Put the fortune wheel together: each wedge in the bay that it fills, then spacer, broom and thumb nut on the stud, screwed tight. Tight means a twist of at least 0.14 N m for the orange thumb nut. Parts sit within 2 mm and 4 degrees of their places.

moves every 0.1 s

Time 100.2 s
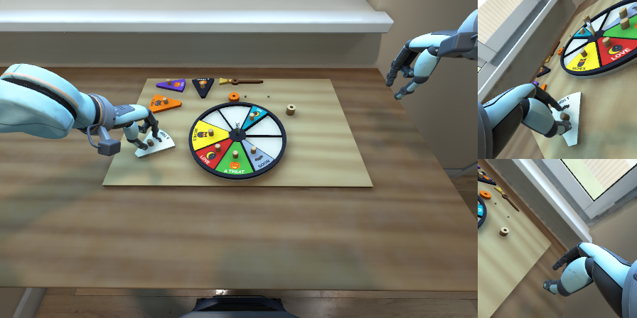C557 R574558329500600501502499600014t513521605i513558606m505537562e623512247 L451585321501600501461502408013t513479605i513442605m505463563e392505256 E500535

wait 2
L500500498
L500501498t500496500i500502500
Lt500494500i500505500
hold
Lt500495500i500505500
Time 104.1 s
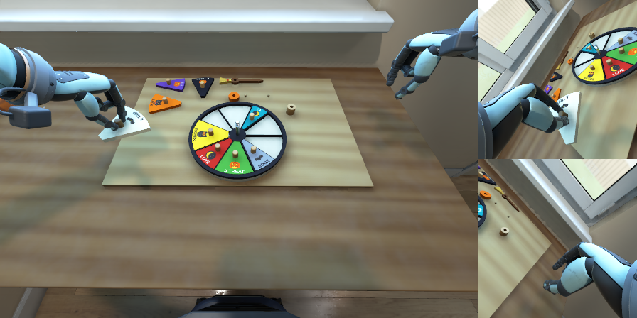C557 R574558329500600501502499600014t513521605i513558606m505537562e623512247 L444564314501600502461502408001t513470604i513451606m505463553e383505243 E500535

L483499478
L483499478
L484499479
L485499481
L487499485
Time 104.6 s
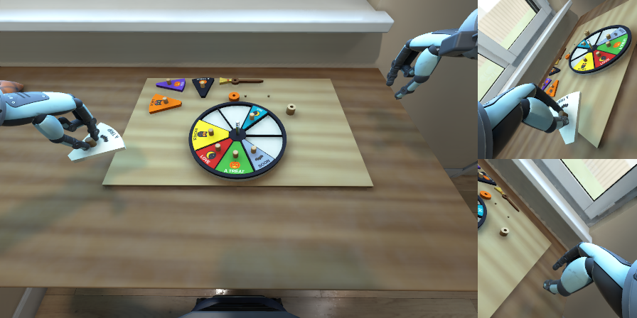C557 R574558329500600501502499600014t513521605i513558606m505537562e623512247 L436564304501600502461502408001t513470604i513451606m505463553e372518233 E500535

L490499488
L493498490
L496497492
hold
hold
L500499499
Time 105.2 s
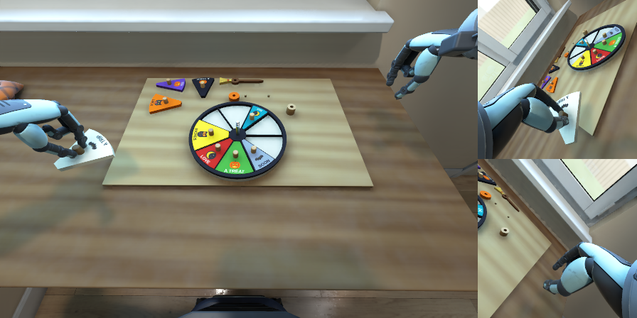C557 R574558329500600501502499600014t513521605i513558606m505537562e623512247 L433564301501600502461502408001t513470604i513451606m505463553e369525229 E500535

hold
hold
hold
Le500502503
hold
Le498508505
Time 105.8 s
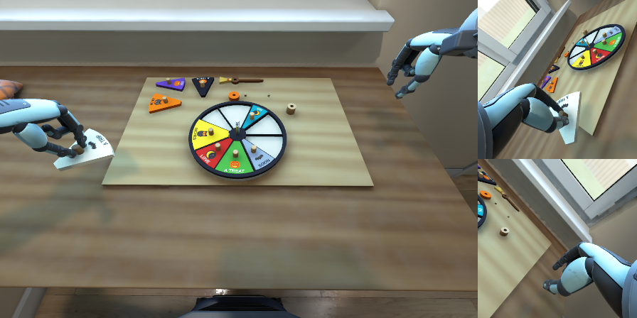C557 R574558329500600501502499600014t513521605i513558606m505537562e623512247 L433564301501600501461502408001t513470604i513451606m505463553e368526229 E500535

Le497513507
Le498515508
Re498498502 L499498498e498519509
R500499499 L500499499e498520510
L501499500500498500500
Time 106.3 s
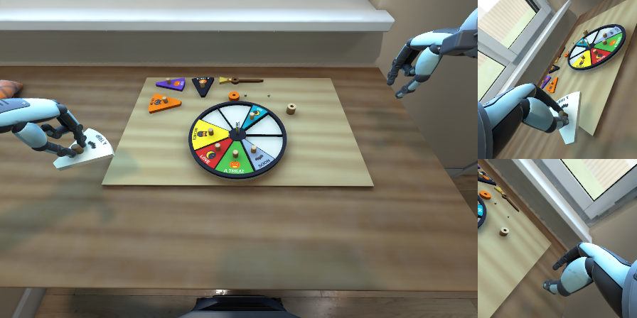C557 R574557328500600501502499600014t513521605i513558606m505537562e622511247 L433564301501600501461502408001t513470604i513451606m505463553e367536233 E500535

L503501501500496500500e502491505
Re499503503 L508504506500495500500e504485510
L511507511500495500500e506490518
L514508515500495499500
L519506517500495499500
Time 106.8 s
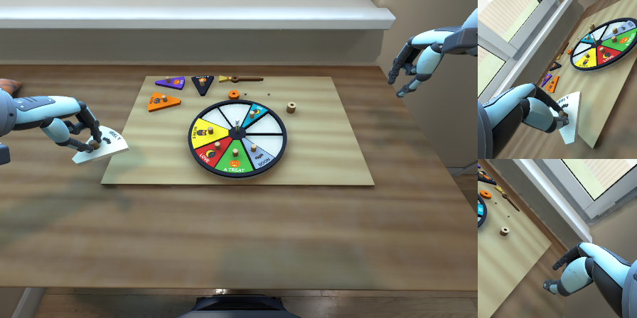C558 R574557328500600501502499600014t513521605i513558606m505537562e622512247 L438567305501600501469501405001t513470604i513451606m505463553e369533241 E500535

L524503519501492500500
L528499520501490500500
L530495520501488500500
L531493521501487500500
L530493521501487500500
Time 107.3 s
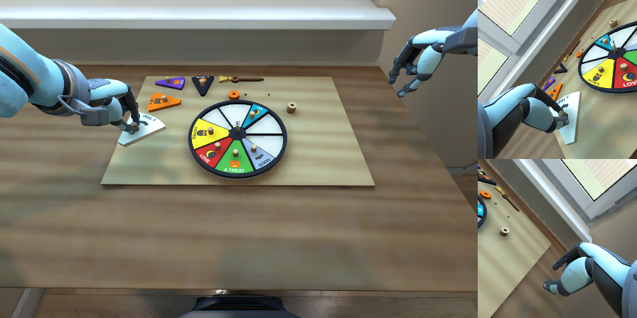C558 R574557328500600501502499600014t513521605i513558606m505537562e623511246 L453567317501600501488501401001t513470604i513451606m505463553e382542267 E500535

L530495520500487500500
L530497519500487500500
L531498518501487500500
L532498516501487499500
L532499515501487499500
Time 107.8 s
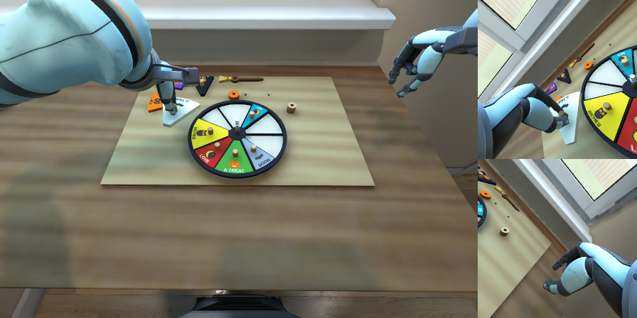C558 R574557328500600501502499600014t513521605i513558606m505537562e622511246 L470566327500600501513501401001t513470604i513451606m505463553e402537285 E500535

L532500515501487499500
L532500515501488499500e541498517
L531501513500489499500
L530503511500490499500
L528506509500492499500
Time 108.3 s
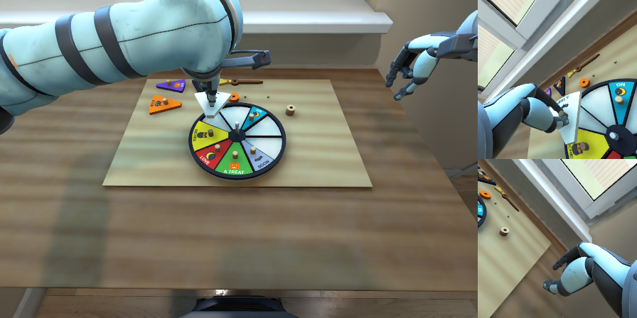C557 R572560328500600501501499600014t513521605i513558606m505537562e622514247 L485570334500600501536501407001t513470604i513451606m505463553e422536292 E500535

L524508508500495499500
L518512506500497499500
L513514504501497499500
L510514503
L507512502
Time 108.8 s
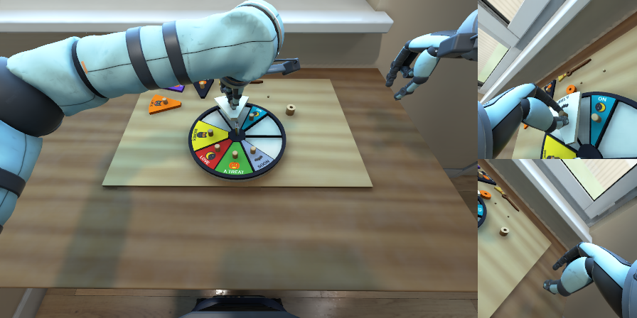C557 R572560328500600501501499600014t513521605i513558606m505537562e621513247 L495577338500600501542501409001t513470604i513451606m505463553e434539294 E500535

L504508501
L503505500
L501503499
L499501498
L499500498
